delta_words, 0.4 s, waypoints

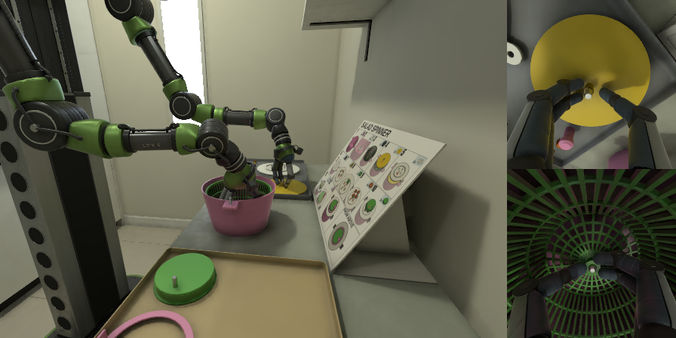R -39 314 584, -1 100 0, -86 -1 -52, 11, tips 0 -15 129, 12 10 130, -12 15 131. L 109 306 825, -1 100 3, 44 3 -90, 22, tips 0 20 145, 12 -19 146, -12 -19 146. Base. Camera 336, 0 29 96, 100 1 0

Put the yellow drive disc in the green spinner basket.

R near 1 tipaway 0 open 6t500496500i500503500m500503500 L down 2 tipaway 0 close 11t500494500i500508500m500506500 B500500500
